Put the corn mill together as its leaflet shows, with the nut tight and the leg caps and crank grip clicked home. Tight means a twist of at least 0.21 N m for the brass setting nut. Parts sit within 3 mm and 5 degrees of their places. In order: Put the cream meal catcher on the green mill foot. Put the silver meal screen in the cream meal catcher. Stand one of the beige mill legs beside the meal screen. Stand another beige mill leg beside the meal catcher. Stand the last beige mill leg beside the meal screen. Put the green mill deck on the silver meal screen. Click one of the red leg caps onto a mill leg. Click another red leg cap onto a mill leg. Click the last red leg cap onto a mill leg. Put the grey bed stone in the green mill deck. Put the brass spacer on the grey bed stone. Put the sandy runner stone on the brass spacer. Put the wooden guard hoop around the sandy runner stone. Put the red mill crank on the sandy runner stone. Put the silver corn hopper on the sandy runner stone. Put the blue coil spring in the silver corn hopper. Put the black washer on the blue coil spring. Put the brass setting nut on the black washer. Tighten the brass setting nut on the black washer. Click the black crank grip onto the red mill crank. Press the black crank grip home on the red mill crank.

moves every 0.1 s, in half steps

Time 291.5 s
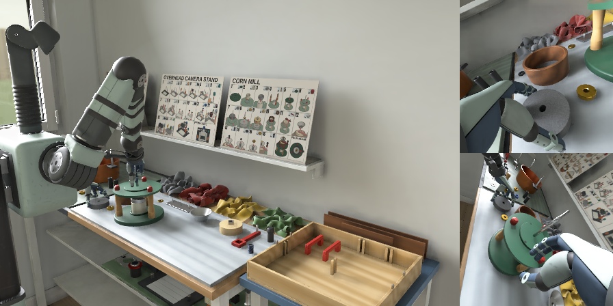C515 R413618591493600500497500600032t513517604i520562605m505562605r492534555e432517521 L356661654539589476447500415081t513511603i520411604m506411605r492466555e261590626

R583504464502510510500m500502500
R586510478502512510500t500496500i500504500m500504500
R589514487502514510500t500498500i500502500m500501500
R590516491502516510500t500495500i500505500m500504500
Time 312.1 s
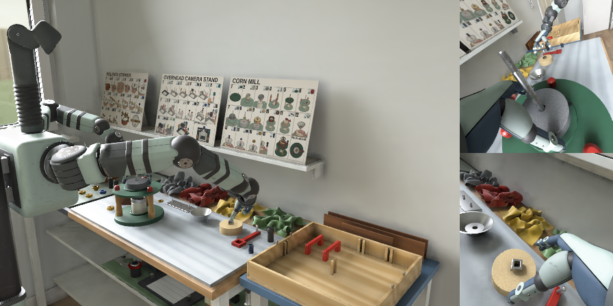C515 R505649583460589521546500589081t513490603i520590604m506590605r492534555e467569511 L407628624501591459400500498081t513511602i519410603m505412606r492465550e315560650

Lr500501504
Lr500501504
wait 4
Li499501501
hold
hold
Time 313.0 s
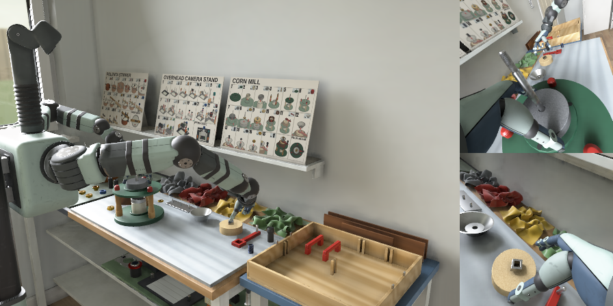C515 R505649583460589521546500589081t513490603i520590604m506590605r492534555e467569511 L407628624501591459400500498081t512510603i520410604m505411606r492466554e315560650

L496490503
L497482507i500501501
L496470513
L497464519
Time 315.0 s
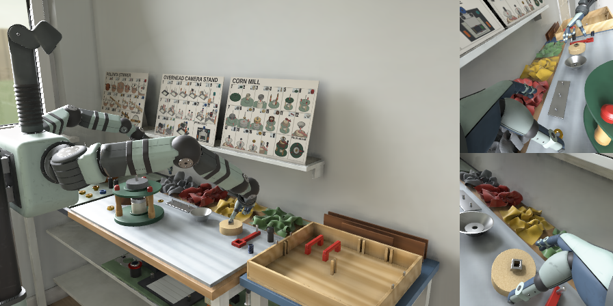C515 R505649583460589521546500589081t513490603i520590604m506590605r492534555e467569511 L422632663503591458400500493081t512510603i520411604m505411606r492466555e337566649

L497566496
L498564498
L497558496
L495548497
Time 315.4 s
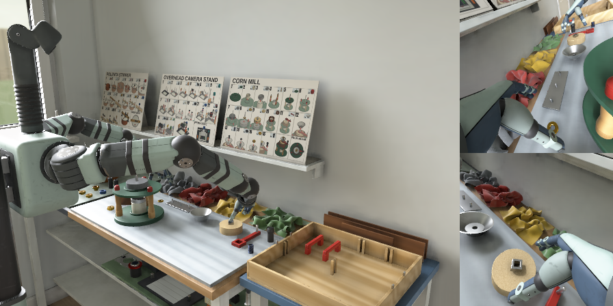C515 R505649583460589521546500589081t513490603i520590604m506590605r492534555e467569511 L422646663503591458400499493081t512510603i520411604m505411606r492466555e339574649

L498534498
L498524498
L498512498
hold
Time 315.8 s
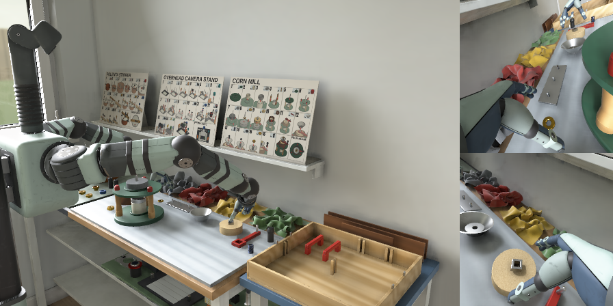C515 R505649583460589521546500589081t513490603i520590604m506590605r492534555e467569511 L422651663503591458400500493081t512510603i520411604m505411606r492466555e340577649

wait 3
Li498500500m499515499
Li496500500m499538488
Li494501500m499548468
Lm500535462
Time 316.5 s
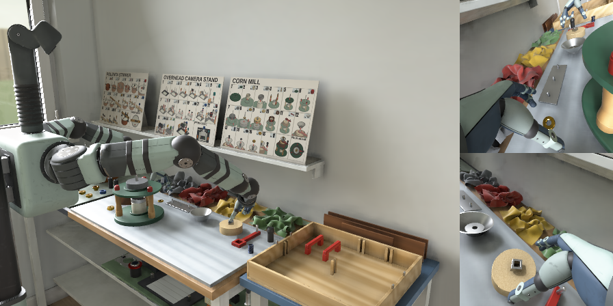C515 R505649583460589521546500589081t513490603i520590604m506590605r492534555e467569511 L422651663503591458400500493069t512510603i516411604m504447594r492466555e340577649

Lm501517472
Lm500504488
Lm501502494
Lm500500496
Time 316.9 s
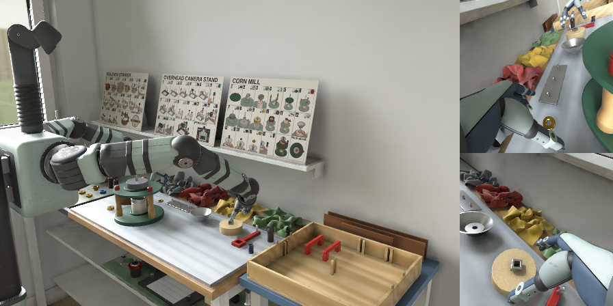C515 R505649583460589521546500589081t513490603i520590604m506590605r492534555e467569511 L422651663503591458400500493060t512510603i513411604m505463566r492466555e340577649

Lt500497501i499503501
Lt500494501i499506501
Lt500491499i499509498m500500499
Lt500490494i500511493
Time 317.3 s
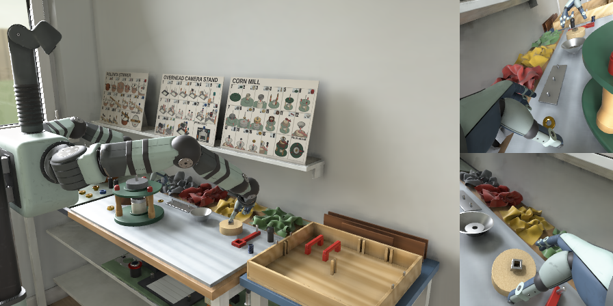C515 R505649583460589521546500589081t513490603i520590604m506590605r492534555e467569511 L422651663503591458400500493051t512504604i512418605m505463563r492466555e340577649

Lt500489489i500510489
Lt501489488i501509489
Lt501490491i501509493
Lt500495495i500503496
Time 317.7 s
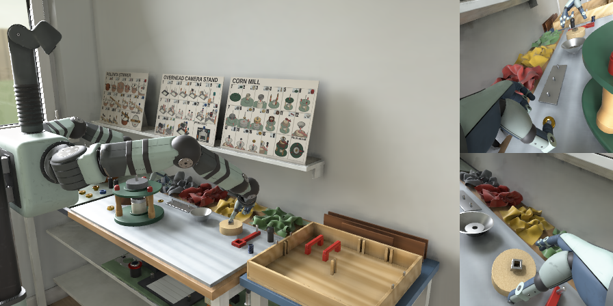C515 R505649583460589521546500589081t513490603i520590604m506590605r492534555e467569511 L422651663503591458400500493031t513491592i513431593m505463562r492466555e340577649

Lt500497498i500503499
Lt500497499i500503499
Lt500494499i500506499m500500499r500500499
Lt500499500i500501500m500501500r500500501
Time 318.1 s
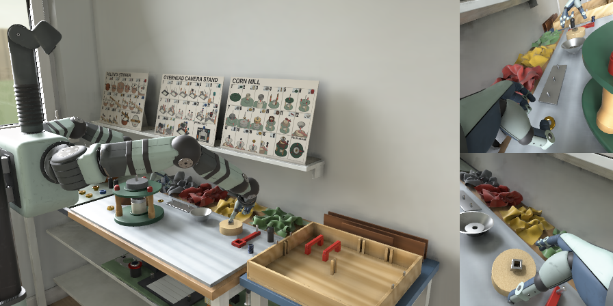C515 R505649583460589521546500589081t513490603i520590604m506590605r492534555e467569511 L422651663503591458400500493024t513486590i513436591m505463562r492466555e340577649

Lt500498500i500503500r500499500
Lt500501501i500499501m500500501r500500501
Li500499500
Lt500501500
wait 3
L498504500
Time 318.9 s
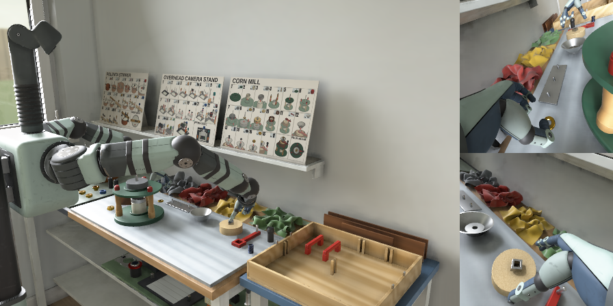C515 R505649583460589521546500589081t513490603i520590604m506590605r492534555e467569511 L422651663503591458400500493023t513485590i513436591m505463563r492466556e340577649

L498508500
L498516498
L497520496
L497522496
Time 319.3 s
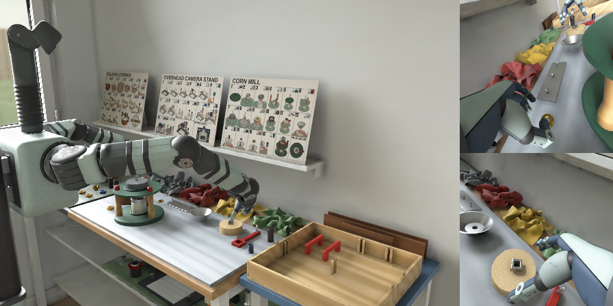C515 R505649583460589521546500589081t513490603i520590604m506590605r492534555e467569511 L422655663503591458400500493023t513485590i513436591m505463563r492466556e341579649

L497524496
L498524498
L498524500
L496524499
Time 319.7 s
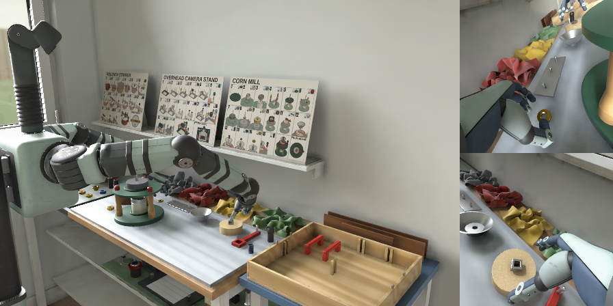C515 R505649583460589521546500589081t513490603i520590604m506590605r492534555e467569511 L422661663503591458400500493023t513485590i513436591m505463563r492466556e343583648

L495522497
L498518498
L498512498500498500500
L498506498
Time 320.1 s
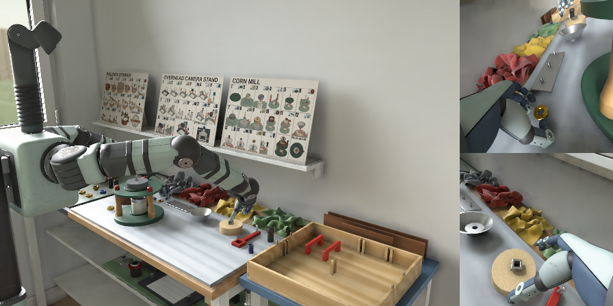C515 R505649583460589521546500589081t513490603i520590604m506590605r492534555e467569511 L422664663503591458400500492023t513485590i513436591m505463563r492466556e344586647

hold
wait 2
L495498497
L495500495
hold
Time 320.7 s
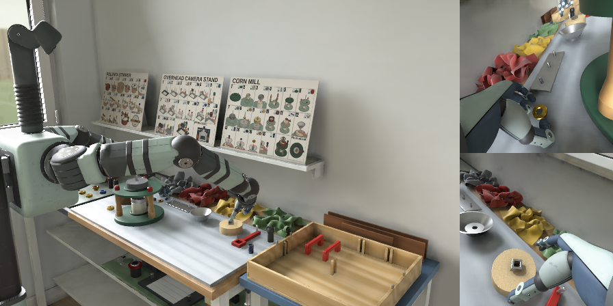C515 R505649583460589521546500589081t513490603i520590604m506590605r492534555e467569511 L422664662503591458400500492023t513485590i513436591m505463563r492466556e343586647

hold
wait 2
L498500498
L498502498
hold
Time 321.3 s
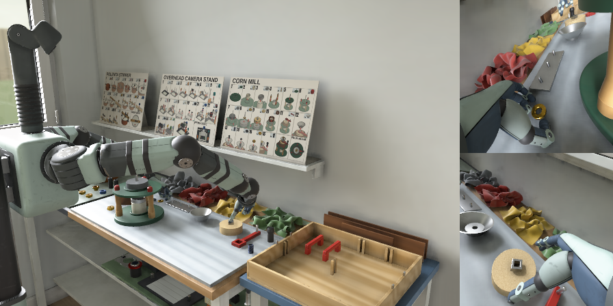C515 R505649583460589521546500589081t513490603i520590604m506590605r492534555e467569511 L422665662503591458400500492023t513485590i513436591m505463563r492466556e343586647

L498502498
hold
hold
L496500499
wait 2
Lt500497500i500503500
L498502498t501496500i501505500
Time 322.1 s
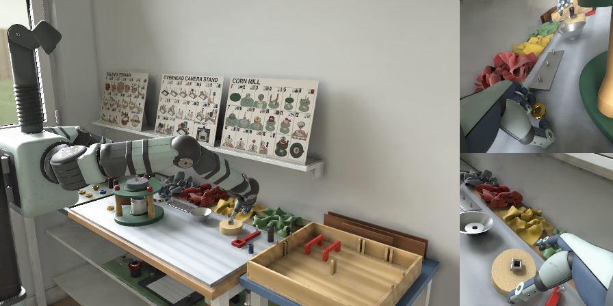C515 R505649583460589521546500589081t513490603i520590604m506590605r492534555e467569511 L422666662503591458400500492023t513485590i514436591m505463563r492466556e343587647

hold
Li500505500
Lt500498500i500504500
L497500496t500498500i500504500
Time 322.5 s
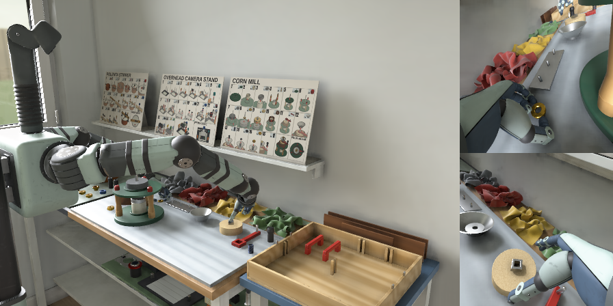C515 R505649583460589521546500589081t513490603i520590604m506590605r492534555e467569511 L422666662503591458400500492017t514482590i514441591m505463563r492466556e344587647

Lt500496500i501504500
Li500504500
Lt500496500i500504500
Lt500496500i500504500
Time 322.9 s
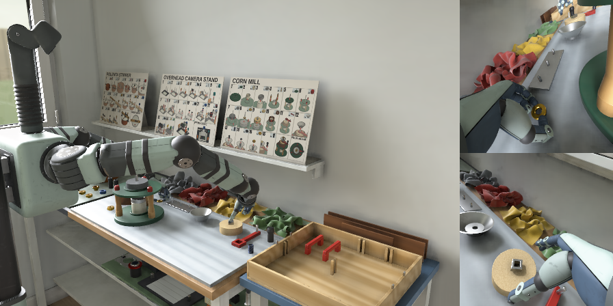C515 R505649583460589521546500589081t513490603i520590604m506590605r492534555e467569511 L422666662503591458400499492013t514480590i515446591m505463563r492466556e343587647

Li500499500
Lt500498499i501502499m500500499r500500499
Lt500497499i501503499m500500497r500500497
L498498498
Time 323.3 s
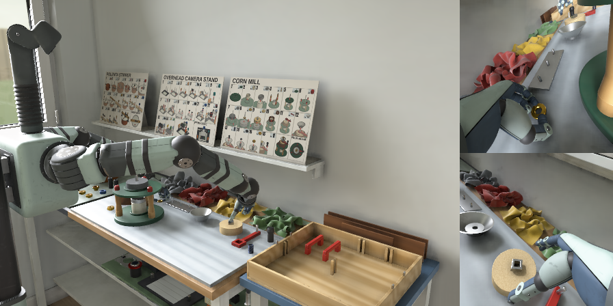C515 R505649583460589521546500589081t513490603i520590604m506590605r492534555e467569511 L422666662503591458400499492011t515478590i515446591m505463561r492466554e343587647

Lt500497499i500505498m500500497
Lt500498499i500504498m500500497r500500498
L498500498i500504499r500500498
L498500498t499499499i500503499m500500498r500500498
Lr500499498
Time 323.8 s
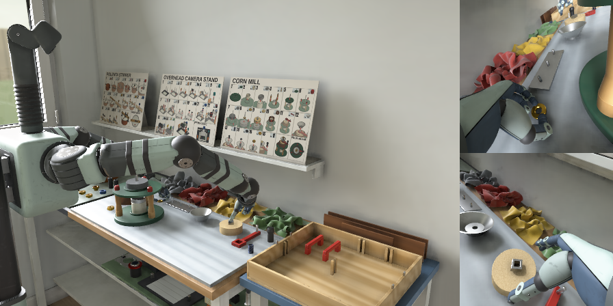C515 R505649583460589521546500589081t513490603i520590604m506590605r492534555e467569511 L422666662503591458400500492011t515478590i515446592m505463557r492466551e343587647

Lr500499499
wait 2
L498496498i501504499
L498492500t500498499m500500499
L498488500t500498499r500500499
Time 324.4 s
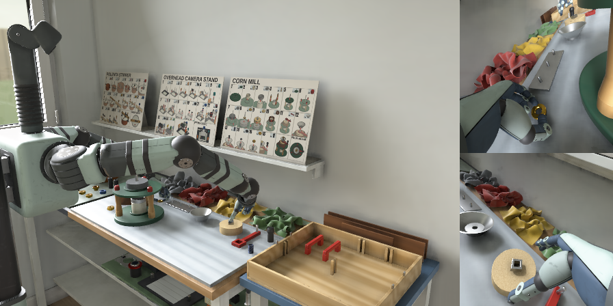C515 R505649583460589521546500589081t513490603i520590604m506590605r492534555e467569511 L422665662503591458400500492011t514478591i515446592m505463557r492465550e343587647

L498484498t500499500i500503499
L495480497
L495480497m500500501r500500501
L496480499t500499499
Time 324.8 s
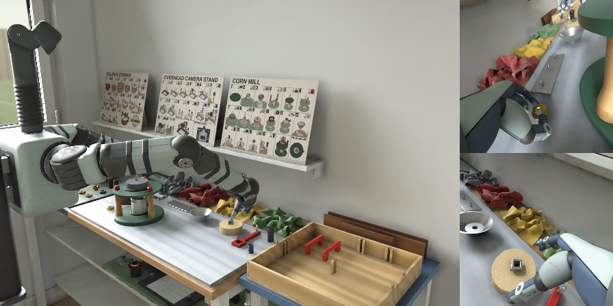C515 R505649583460589521546500589081t513490603i520590604m506590605r492534555e467569511 L422662662503591458400500492011t514478591i515446592m505463556r492465550e342584648

L496484499
L496488499
hold
L498498498
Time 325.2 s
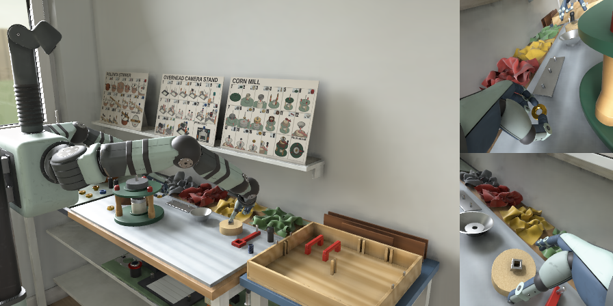C515 R505649583460589521546500589081t513490603i520590604m506590605r492534555e467569511 L422660662503591458400500492011t515478591i515446592m505463557r492465551e341582648

hold
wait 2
L498492498
L496484499
L496474501
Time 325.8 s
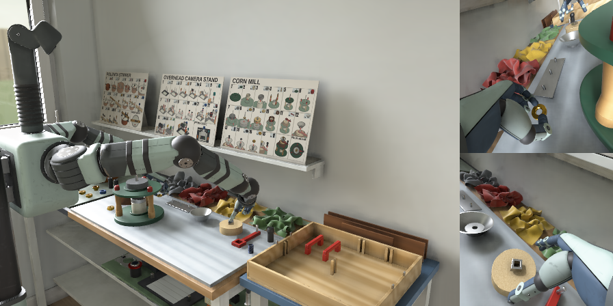C515 R505649583460589521546500589081t513490603i520590604m506590605r492534555e467569511 L422658662503591458400500492011t515478591i515446592m505463557r492465551e341581649

L498468498
L498456498
L498450498
L498442498
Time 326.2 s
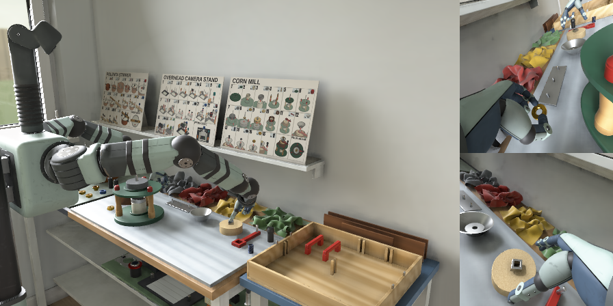C515 R505649583460589521546500589081t513490603i520590604m506590605r492534555e467569511 L422649662503591458400500492011t515478591i515446592m505463557r492465551e339576649

L498436498
L495432497
L495432495
L494432489
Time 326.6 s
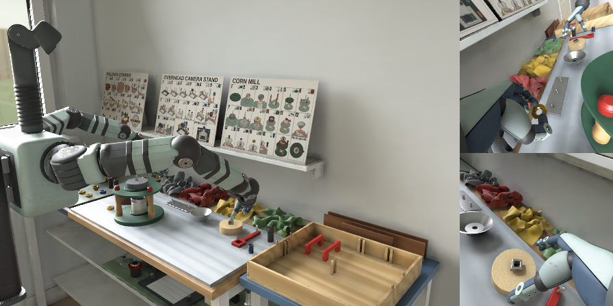C515 R505649583460589521546500589081t513490603i520590604m506590605r492534555e467569511 L422636661503591458400500492011t515478591i515446592m505463557r492465551e336567649

L493434483
L490434477500502500500
L487438472
L485442468e477474498
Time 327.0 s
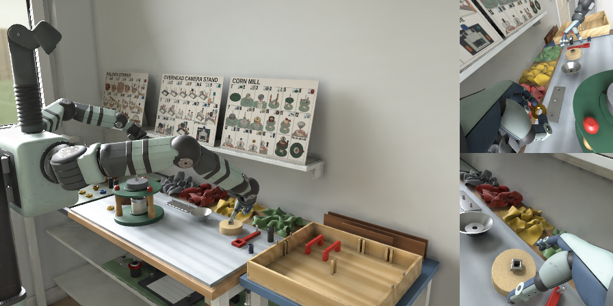C515 R505649583460589521546500589081t513490603i520590604m506590605r492534555e467569511 L420623657503591458400500492011t515478591i515446592m505463557r492465551e332558649

L484444464498502500500
L482444462
L481446460500502500500
L483446458
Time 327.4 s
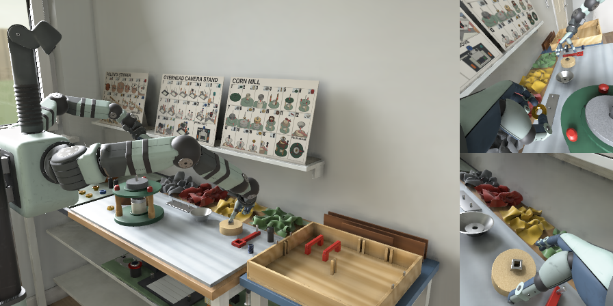C515 R505649583460589521546500589081t513490603i520590604m506590605r492534555e467569511 L417611649502591458400500494011t515478591i515446592m505463557r492465551e325553648

L483446456500502500500
L483446458
L483446458500504500500
L483450458
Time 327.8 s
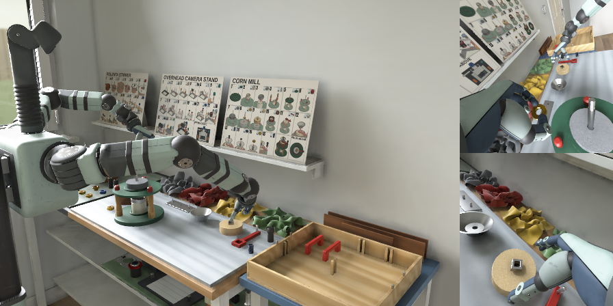C515 R505649583460589521546500589081t513490603i520590604m506590605r492534555e467569511 L414601640502591458400500495011t515478591i515446592m505463557r492465551e320547646

L480456453
L477470447498502500500
L472482440
L475492443500502500500
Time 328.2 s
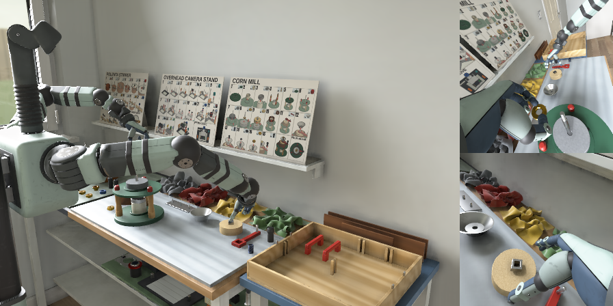C515 R505649583460589521546500589081t513490603i520590604m506590605r492534555e467569511 L409595629501590457400500496011t515478591i515446592m505463557r492465551e314543644

L478498451
L484510464500502500500
L488518476
L492520489
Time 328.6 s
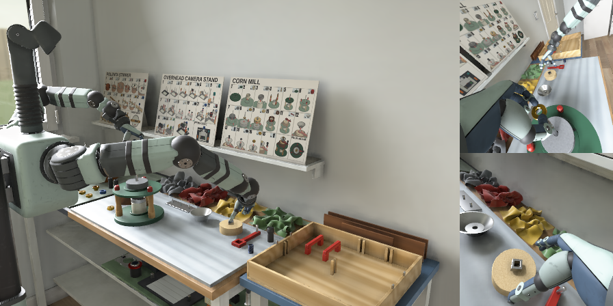C515 R505649583460589521546500589081t513490603i520590604m506590605r492534555e467569511 L407597622501591458400500497011t515478591i515446592m505463557r492465551e311543644

L495518497
hold
hold
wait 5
L498500500500498500500
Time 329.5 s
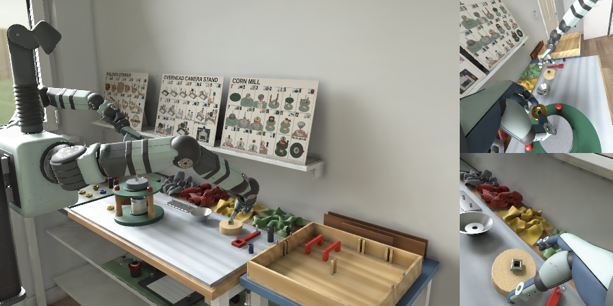C515 R505649583460589521546500589081t513490603i520590604m506590605r492534555e467569511 L407599622501591458400500497011t515478591i515446592m505463557r492465551e311544644

L500502500500492500500e503508504
L500502500500490500500
L500502500
L498502500
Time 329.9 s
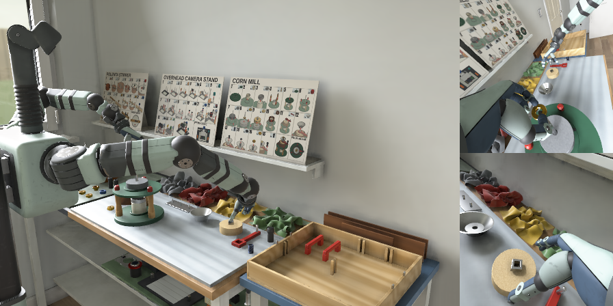C515 R505649583460589521546500589081t513490603i520590604m506590605r492534555e467569511 L407600623503591458400500492011t515478591i515446592m505463557r492465551e311545645

L498506498
L496506499
L498506498
L498506498
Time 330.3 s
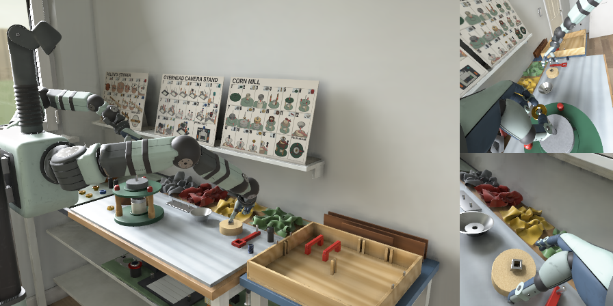C515 R505649583460589521546500589081t513490603i520590604m506590605r492534555e467569511 L407601623503591458400500492011t515478591i515446592m505463557r492465551e311546645

L498508498
L498508498
L498510500
L496510501
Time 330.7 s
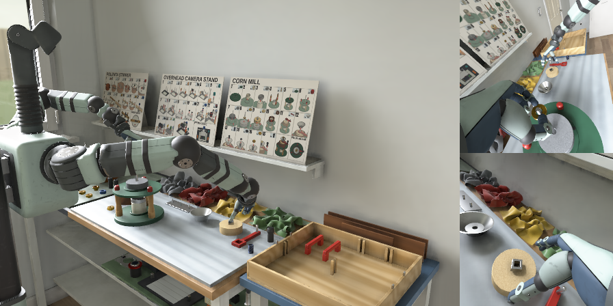C515 R505649583460589521546500589081t513490603i520590604m506590605r492534555e467569511 L407603623503591458400500492011t515478591i515446592m505463557r492465551e312547645

L498510500
L498510500
L498512500
hold
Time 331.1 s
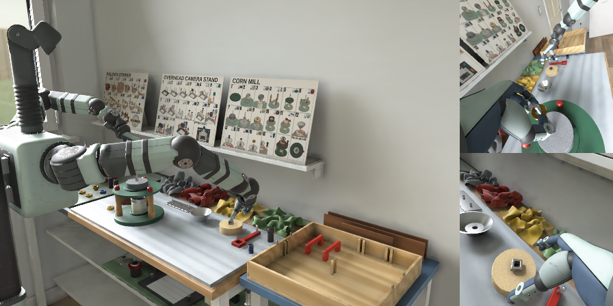C515 R505649583460589521546500589081t513490603i520590604m506590605r492534555e467569511 L407606623503591458400500492011t515478591i515446592m505463557r492465551e312547646

L498504498
hold
hold
Lt499499499
